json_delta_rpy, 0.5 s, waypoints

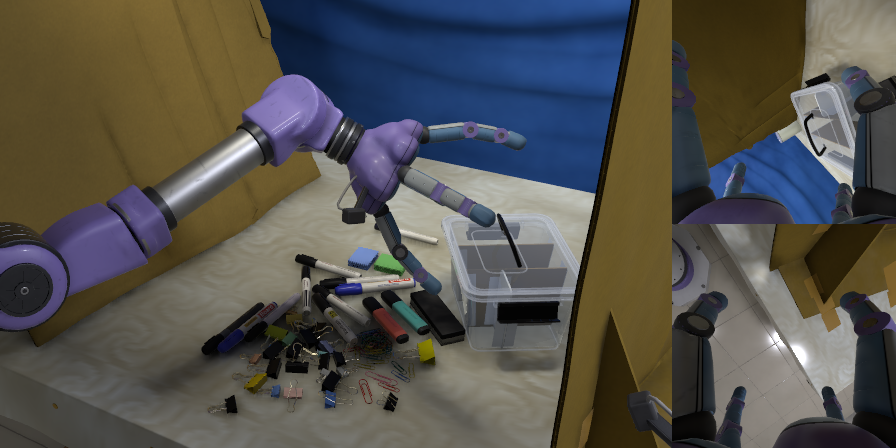R 536 -473 143, 26 18 -95, 59 -81 2, 195, tips 0 -110 179, 109 0 179, 0 109 179, -109 0 179. L 771 -27 228, 53 -72 -46, -60 6 -79, 195, tips 0 111 179, 146 0 158, 0 -110 179, -146 0 158. Camera 57 -548 708, 58 64 -50, 74 -67 0

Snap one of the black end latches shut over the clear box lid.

{"right": {"position": {"x": 0.0, "y": 0.0, "z": -0.1}, "rotation": {"roll": -0.1, "pitch": 0.0, "yaw": 0.0}}, "left": {"position": {"x": -34.4, "y": -4.0, "z": -28.3}, "rotation": {"roll": -14.5, "pitch": -17.4, "yaw": 0.5}, "thumb": {"thumb_x": 0.0, "thumb_y": -1.2, "thumb_z": 0.5}, "index": {"index_x": 0.2, "index_y": 0.0, "index_z": -0.2}, "middle": {"middle_x": 0.0, "middle_y": 0.2, "middle_z": 0.0}, "ring": {"ring_x": -0.4, "ring_y": 0.0, "ring_z": 0.1}}}
